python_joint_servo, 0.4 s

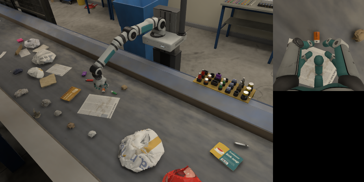R joints 4 77 39 -14 77 -82, 741 -100 94, -22 -22 -95, 10 96 -24, 38, tips 0 -32 147, 31 -10 147, 17 23 147, 13 -17 93, -27 -8 147. Torso joints 796. Base. Camera 1474 1055 1189, -53 -53 -66, -65 75 -8
arm.servo_j([0.062, 1.343, 0.676, -0.239, 1.338, -1.424])
arm.gripper.move(0.038)
arm.move_thumb(0.000, -0.032, 0.147)
arm.move_index(0.031, -0.010, 0.147)
arm.move_middle(0.017, 0.023, 0.147)
arm.move_ring(0.013, -0.017, 0.093)
arm.move_little(-0.027, -0.008, 0.147)
torso.move(0.796)
base.move(0.000, 0.000, 0.000)

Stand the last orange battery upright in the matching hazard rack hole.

arm.servo_j([0.070, 1.387, 0.601, -0.251, 1.358, -1.450])
arm.move_thumb(0.000, -0.033, 0.147)
arm.move_ring(0.013, -0.017, 0.094)
arm.move_little(-0.027, -0.009, 0.148)
